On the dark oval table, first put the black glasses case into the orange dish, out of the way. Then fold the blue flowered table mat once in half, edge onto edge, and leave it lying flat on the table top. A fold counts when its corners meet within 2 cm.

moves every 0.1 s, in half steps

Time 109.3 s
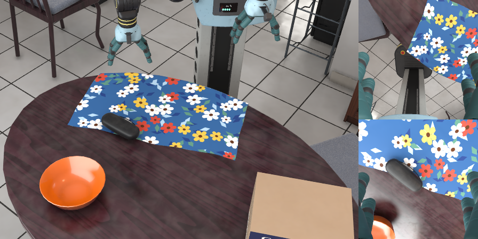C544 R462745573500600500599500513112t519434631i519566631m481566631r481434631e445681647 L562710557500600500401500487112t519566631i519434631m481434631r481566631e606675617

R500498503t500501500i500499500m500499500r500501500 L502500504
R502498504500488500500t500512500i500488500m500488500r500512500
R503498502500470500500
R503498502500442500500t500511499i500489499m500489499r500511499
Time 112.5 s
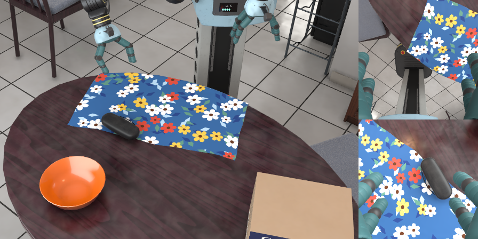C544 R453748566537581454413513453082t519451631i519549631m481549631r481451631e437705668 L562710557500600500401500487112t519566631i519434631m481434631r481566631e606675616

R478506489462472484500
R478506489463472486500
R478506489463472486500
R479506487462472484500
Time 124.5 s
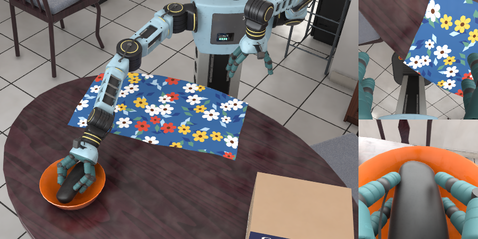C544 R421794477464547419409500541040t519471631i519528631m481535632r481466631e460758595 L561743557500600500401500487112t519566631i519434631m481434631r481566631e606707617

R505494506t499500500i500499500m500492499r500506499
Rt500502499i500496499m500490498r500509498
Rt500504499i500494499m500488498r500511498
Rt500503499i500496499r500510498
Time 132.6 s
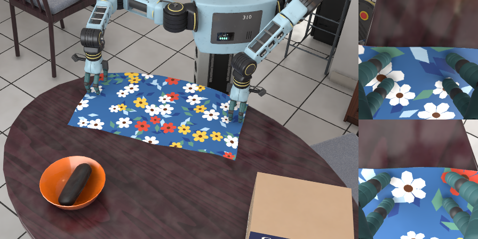C544 R425807611500600500526500596063t518460631i519540631m481540631r481460631e442751685 L560807574500600500474500404064t519540631i519460631m481460631r481540631e612711613

Ri500502501
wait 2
Rt500505500i500495500m500495500r500505500 Lt500495500i500505500m500505500r500495500
hold
Rt500505500m500495500 Lt500495500
Rt500505500i500495500m500495500r500505500 Lt500495500i500505500m500505500r500495500
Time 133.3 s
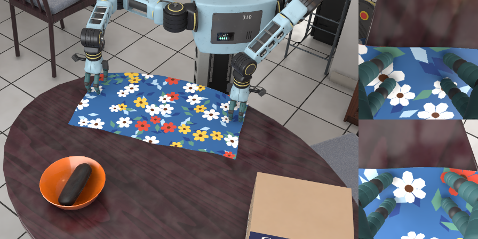C544 R425807611500600500526500597058t518463631i519538631m481537631r481463631e442751685 L560807574500600500474500404056t519536631i519463631m481463631r481537631e612711613

Rt500505500i500495500m500495500r500505500 L500504500t500495500i500505500m500505500r500495500
Rt500505500i500500501m500495500r500505500 Lt500495500i500505500m500505500r500495500
Rt500505500i500501500m500495500r500505500 Lt500495500i500505500m500505500r500495500
Rt500505500m500495500r500505500 Lt500495500i500505500m500505500r500495500
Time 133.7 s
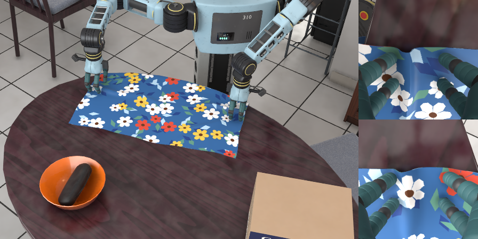C544 R425807611500600500526500597053t518467631i519537631m481534631r481467631e442751685 L560807574500600500474500404048t519531631i519467631m481467631r481533631e612711613

Rt500505500m500495500r500505500 Lt500495500i500505500m500505500r500495500
Rt500505500m500500501r500499500 Lt500495500i500505500m500505500r500495500
Rm500501500r500499500 Lt500495500i500505500m500505500r500495500
Rt500504500 Lt500495500i500505500m500505500r500495500
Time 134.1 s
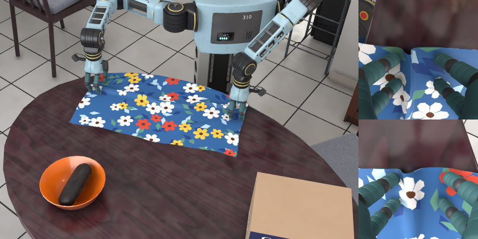C544 R425807611500600500526500597049t518471631i519537631m481533631r481468631e442751685 L560807574500600500474500404037t519525631i519472631m481471631r481528631e612711613

Rt500504500 Lt500495500i500500501m500505500r500495500
Rt500501500 Lt500495500i500499500m500505500r500495500
Rt500511497i500480497m500480496r500519496 Lt500495500m500505500r500495500
Rt500524492i500461488m500462487r500538486 Lt500495500m500505500r500495500
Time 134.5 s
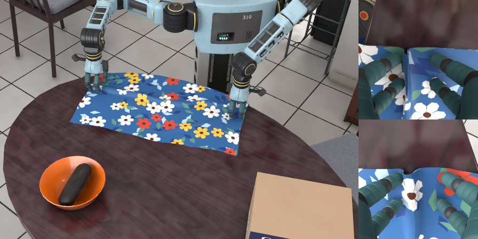C544 R425807611500600500526500597043t518475630i519534630m481531630r481472630e442751685 L560807574500600500474500404031t519520631i519473631m481475631r481523631e612711613

Rt500532485i500450476m500451474r500547473 Lt500495500m500505500r500495500
Rt500527487i500460477m500462477r500537476 Lt500496500m500505500r500495500
Rt500520491i500473484m500470481r500529481 Lt500496500m500505500r500495500
Lt500496500m500505500r500495500
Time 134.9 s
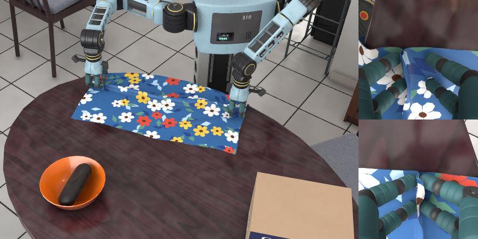C544 R425808611500600500526500597000t518493626i519509625m481508626r481493625e442751685 L560807574500600500473500404026t519515631i519472631m481480631r481517631e612711613

Rt500520489i500472482m500469479r500530479 Lt500496500m500505500r500495500
Rt500522487i500470480m500468477r500532477 Lt500496500m500499500r500495500
Lt500496500m500499500r500496500
Lt500496500r500496500
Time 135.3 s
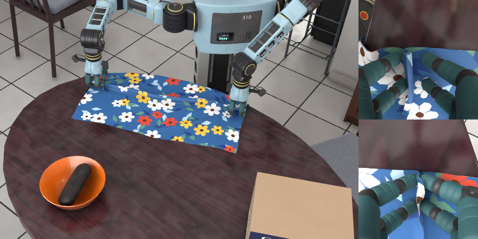C544 R425808611500600500526500597000t518493627i519509626m481508627r481494626e442751685 L560807574500600500474500404021t519510631i519472631m481481631r481512631e612711613

Ri500469479m500467476r500532476 Lt500496500r500496500
Rt500522486r500532475 Lt500496500r500496500
Ri500469478m500467475 Lt500496500r500496500
Rt500523486r500533475 Lt500496500r500496500
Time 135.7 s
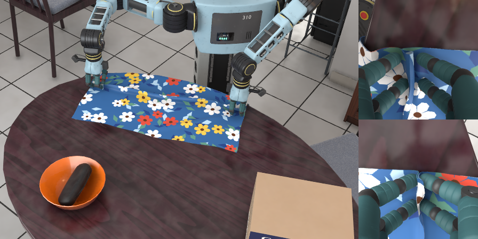C544 R425808611500600500526500597000t518493627i519509626m481508627r481493627e442751685 L560807574500600500474500404016t519505631i519472631m481481631r481507631e612711613

Lt500496500r500496500
Lt500496500r500496500
Ri500468478m500466475 Lr500496500
Lr500496500
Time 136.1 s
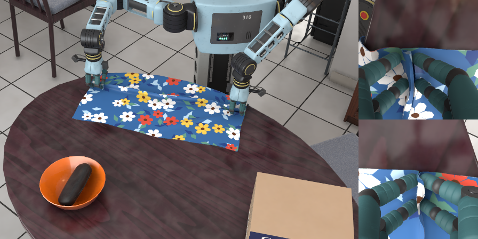C544 R425808611500600500526500597000t518493627i519509626m481508627r481494627e442751685 L560807574500600500474500404012t519501630i519472631m481481631r481503631e612711612

Rr500533474 Lt500491495i500519495m500518494r500485492
Ri500468477m500466474 Lt500480486i500537484m500535481r500471477
Lt500474479i500545472m500544468r500464464
Li500540474m500543469r500464465
Lt500476481r500465466
Lr500466467
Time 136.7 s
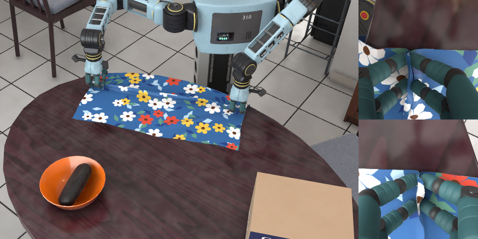C544 R425808611500600500526500597000t518493627i519509626m481508627r481494627e442751685 L560807574500600500474500404000t519496628i519481629m481484630r481496627e612711612

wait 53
R500482490497500500500 L502484491496500499500
R497462478494498501500 L503466482492498501500
R495440466490498503500t500524485e490504483 L501442471490498503500
R494426458489498505500e484506471 L502428464488498503500
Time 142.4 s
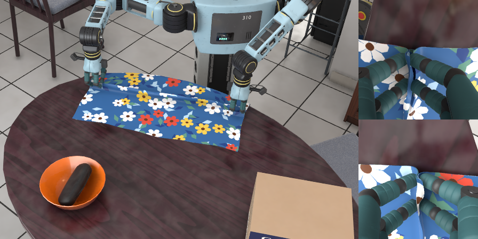C544 R424804608500600498526502597000t518493627i519509626m481508627r481494627e441751684 L560804572500600498474498403000t519496628i519481629m481484630r481496627e613709614

R495422449488500503500 L502422457488498503500
R494422441488498503500r500534474 L499422450488498503500
R492422427485498504500 L497422440485498504500
R493418415484496505500 L498420432485498504500
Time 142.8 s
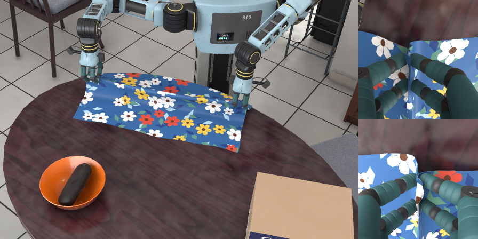C544 R423790598498600491525510596000t518494628i519509627m481509628r481494627e438751677 L559790563498599490475490404000t519496628i519481629m481484630r481496627e614707616

R493414405482496504500 L497416423482496504500
R492412400481496506500m500465473 L496414418482496504500r500467468
R491412394479496505500e479502400 L496414415480496503500e485518487
R491414394481496506500 L496414415480496503500e481526481
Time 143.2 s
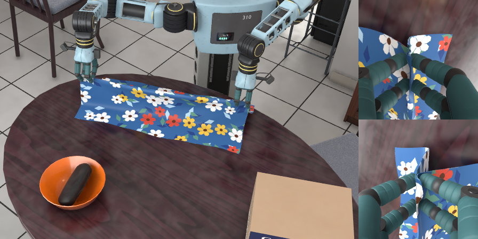C544 R421776581496598481522519596000t518494628i519509627m481509628r481494627e433750663 L558776550496598481477481405000t519496628i519481629m481484630r481496627e613708615

R491414394479498505500 L494416414479496505500e478534476
R491416394481498506500r500534473 L494418414479496505500e469538475
R491426394481498506500 L497426413478496506500
R491436394482496504500 L496436415475496507500
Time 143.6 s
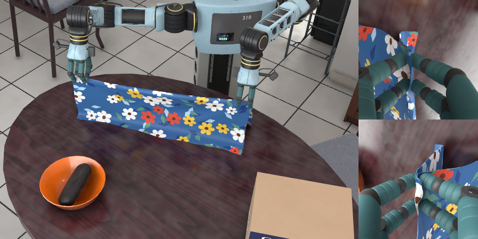C544 R419764566495596472520528594000t518493628i519509627m481509628r481494627e433750644 L557764537494596472480471406000t519496628i519481629m481484630r481496627e609714611

R493448398484496505500 L496450415468498509500e473538480
R494460404486498505500 L496462418463498510500
R494470406486498505500 L496472420460500510500
R493476411486500505500 L496480425460500510500
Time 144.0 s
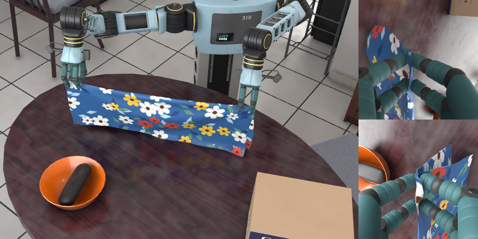C544 R418755547494593464518536591000t518493628i519509627m481509628r481494627e437749627 L556755520490588454483453413000t519496628i519481629m481484630r481496627e605719608

R494482424489500505500 L496484435466500510500
R495486439492500504500 L496488448471500509500
R497492460 L499492467481500506500
R500494480495500504500 L501496486488500503500
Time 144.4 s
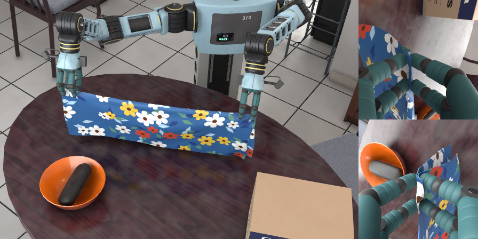C544 R417753535494591460517541590000t518493628i519509627m481509628r481494627e442747617 L555753510486579441486439422000t519496628i519481629m481484630r481496627e604721607

hold
hold
R500498503
hold
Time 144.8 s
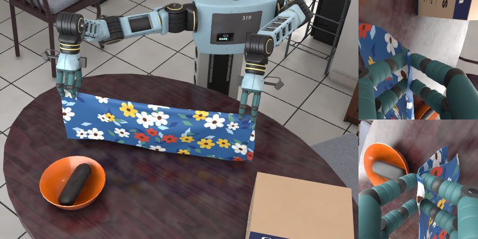C544 R417753534492591459516542589000t518493628i519509627m481509628r481494627e442747616 L555753509486578439486437423000t519496628i519481629m481484630r481496627e605721607

hold
hold
hold
hold
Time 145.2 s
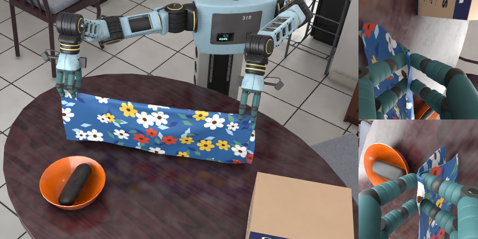C544 R417753534492591459516542589000t518493628i519509627m481509628r481494627e442747616 L555753509486578439486437423000t519496628i519481629m481484630r481496627e605721607

hold
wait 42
R503514510 L502514507506502502500
R504530518 L505528514513504502500
R507542535 L507538528520502500500
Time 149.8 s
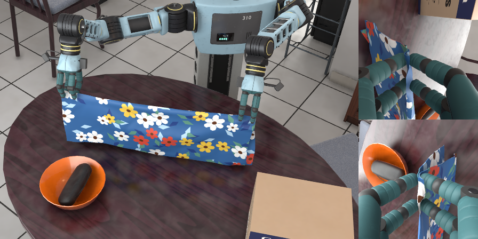C544 R417755535492591458516542589000t518493628i519509627m481509628r481494627e440748619 L555755510485579441486439422000t519496628i519481629m481484630r481496627e605721607

R511544550 L509540542522500497500
R513542564 L511540555522498491500
R514540572 L514538562520496490500
R516542573 L513540567520496490500
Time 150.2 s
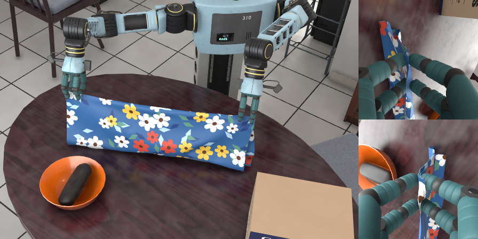C544 R418763544491590458516543589000t518493628i519509627m481509628r481494627e435751632 L557762517488586451484449415000t519496628i519481629m481484631r481496627e608720607

R516546573 L515544568519496491500
R514558575 L515556571515498493500
R515568578e496490604 L517566572
R516576579 L518574577
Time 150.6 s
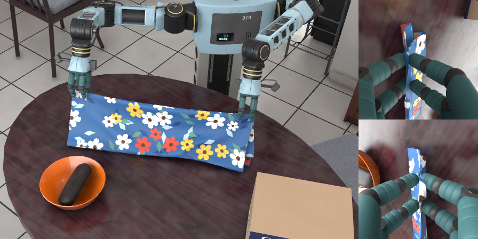C544 R420772555491590458516543589000t518493628i519509627m481509628r481494627e432749650 L559771528492590457484457411000t519496628i519481629m481484630r481496627e614715609

R518580580 L516578579
R518582580 L516580579e523472522
R515582581 L516582579
R515582581 L516582579
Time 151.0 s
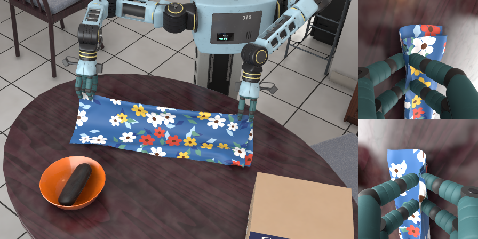C544 R423785568492590458516543589000t518493628i519509627m481509628r481494627e434748666 L561784541492590458484457411000t519496628i519481629m481484630r481496627e619710613

R516580579 L518580577
R516576576 L517576575
R515570571e527506565 L515570571
R514560565e527504557 L514562565
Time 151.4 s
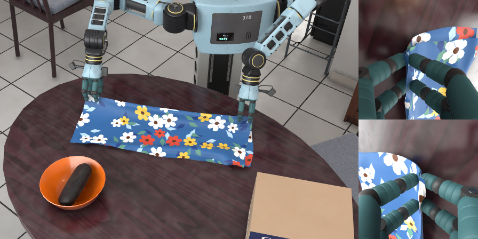C544 R425798580492590458516543589000t518493628i519509627m481509628r481494627e439747679 L563797553492590458484457411000t519496628i519481629m481484630r481496627e619706616

R511548555e524504545 L511548555
R509532539 L509532539
hold
hold
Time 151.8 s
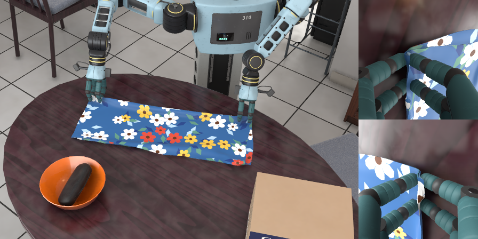C544 R426805587492590458516543589000t518493628i519509627m481509628r481494627e442747685 L565803560492590458484457411000t519496628i519481629m481484630r481496627e616705618

hold
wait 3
Ri500467476
hold
hold
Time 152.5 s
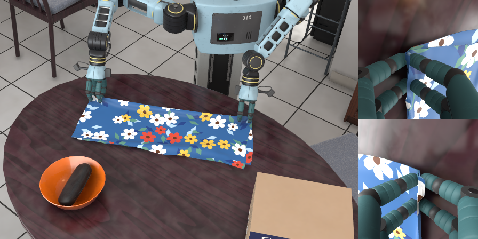C544 R427805587492591458517542589000t518494628i519509627m481508628r481493628e442747685 L565804560492591459484458411000t519496628i519481629m481484630r481496627e616705618

hold
Rr500535471
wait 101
Rt500523486i500468478m500467476r500534474 Lt500479483i500539476m500541470r500468470
Rt500514493i500478489m500478487r500523486 Lt500491493i500530487m500531484r500482486
Rt500499501i500496501m500497500r500503499 Lt500510501i500513498m500512496r500505500
Rt500492503i500505504m500507503r500492503 Lt500519503i500504501m500501500r500518503
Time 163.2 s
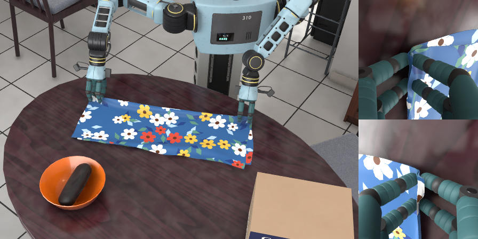C544 R426805587492591458516542589001t518492629i519509629m481508628r481492629e442747685 L565804560492591459484458411000t518502628i519485630m481486631r481501628e616705618

Rt500491503i500506504m500508504r500491503 Lt500518503i500502501r500519503
Rt500492502i500507502m500508503r500491502 Lt500514502i500498502m500498501r500517503
Rt500497501i500503501m500504501r500496501 Lt500504501r500506501
Ri500501500m500501500r500499500 Lt500499500
Rt500501500r500501500 Lr500498500
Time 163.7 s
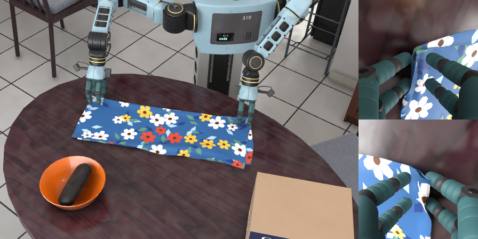C544 R426805587492591458516542589015t518484631i519515631m481516631r481484631e442747685 L565804560492591459484458411015t518516631i519485631m481485631r481516631e616705618

hold
hold
R502498507507500498500 L501500508506500499500
R503498512514500498500 L504502515512500497500
R504500515520500497500 L505504521518500496500
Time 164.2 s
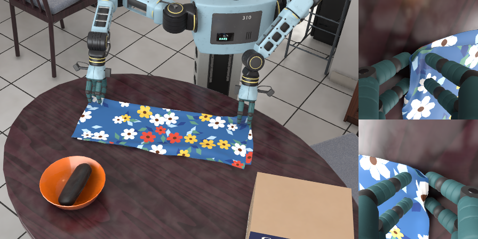C544 R427805588493593463517538591014t518485631i519515631m481516631r481485631e442747685 L565804561493592462483462409015t518515631i519485631m481485631r481515631e617705618

R503500517522500497500 L506506522521500495500
R504500518522500497500 L505504524520500497500
R506498522522500497500 L505504526520500497500
R508498533522500497500 L507502535520500497500
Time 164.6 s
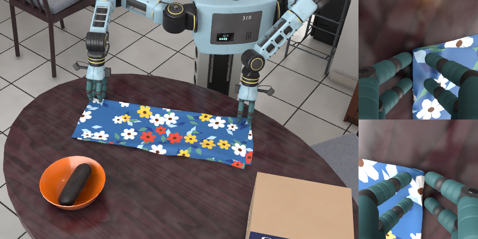C544 R427805591495596473517527595014t518485631i519515631m481516631r481485631e440745681 L565805565495596471483471406015t518515631i519485631m481485631r481515631e621708615

R510494544521498495500 L509500542520500497500
R512478544517494497500 L510492547520500497500
R517456535512488497500e506498512 L510480547517500497500
R529432511508478499500e498502499 L507458538511500498500
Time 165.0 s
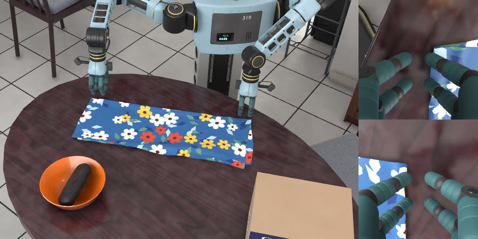C544 R429801598498599483514517598014t518485631i519515631m481516631r481485631e441743683 L567803573497598483482482403015t518515631i519485631m481485631r481515631e624708615

R544420488504470498500 L505442521
R570436459500462500500 L498446499500500500500
R591462437498458499500 L492460477494500501500
R606486424498456499500 L488480459492500501500
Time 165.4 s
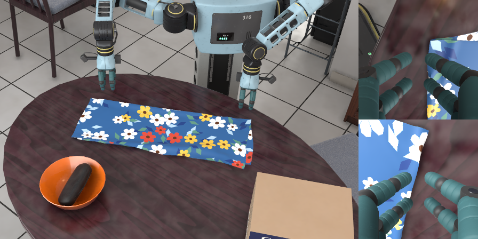C544 R438792593501599484496516599014t518485631i519515631m481516631r481485631e439743678 L567796573497598483482483403015t518515631i519485631m481485631r481515631e627706617

R612496418498456499500 L485492449489500502500
R615500418498458499500 L483500445489500502500
R615500418497458498500 L483504445488500503500
R615500418497458498500 L483504445488500503500
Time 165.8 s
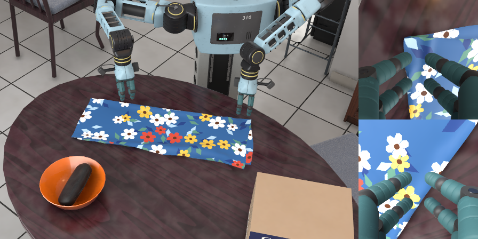C544 R457792579505599485473516595014t518485631i519515631m481516631r481485631e434745661 L564795564496597478482477404015t518515631i519485631m481485631r481515631e623708615

R616500416497456498500 L485504447488500503500
R616500416497456498500 L483504448488500503500
R616500416497456498500 L484504454489500502500
R616500416497456498500 L491502468492500501500
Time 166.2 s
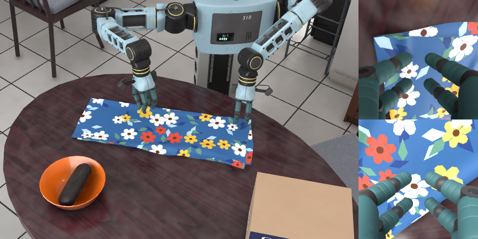C544 R478792563510599486448517583014t518485631i519515631m481516631r481485631e433751639 L561796554495596471483471406015t518515631i519485631m481485631r481515631e620711612

R616500416497456498500
R616498416497458498500e554530366
R616498416497458498500e565524374 Le494498501
R615498418496458499500
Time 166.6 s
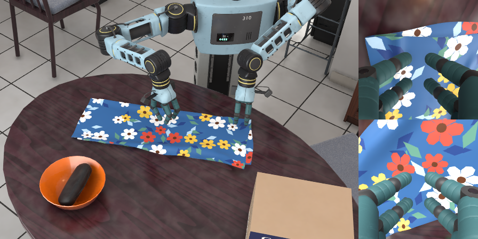C544 R496792549514598489429518568014t518485631i519515631m481516631r481485631e441757616 L560796553495595470483469406015t518515631i519485631m481485631r481515631e619712612

R613500417496458499500
R613500417496458499500
R618502418496458499500
R622502426496460499500
